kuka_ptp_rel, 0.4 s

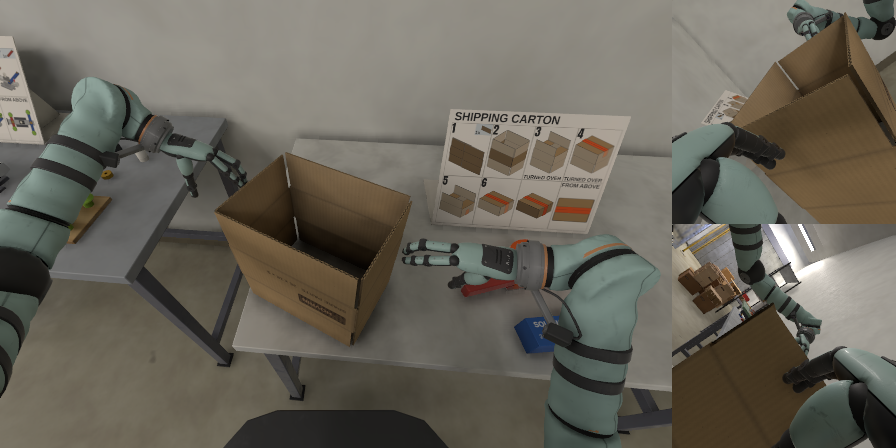R joints 9 12 15 135 116 -111 -10, 353 -150 228, 29 49 -82, 18 81 55, 81, tips 13 -11 103, 18 88 105, 3 90 105. L joints 55 46 -19 69 143 -117 -19, 529 227 243, -14 -24 -96, -8 97 -23, 81, tips 13 11 103, 18 -88 105, 4 -89 106. Torso joints 276. Base. Head 0 45. Camera 121 0 620, 64 0 -77, 0 -100 0

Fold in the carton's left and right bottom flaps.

R: PTP_REL {A1 5.36, A2 1.67, A3 -7.91, A4 -3.09, A5 -7.04, A6 2.21, A7 2.84}
L: PTP_REL {A1 -5.09, A2 -0.39, A3 0.56, A4 12.31, A5 -4.99, A6 7.01, A7 4.48}
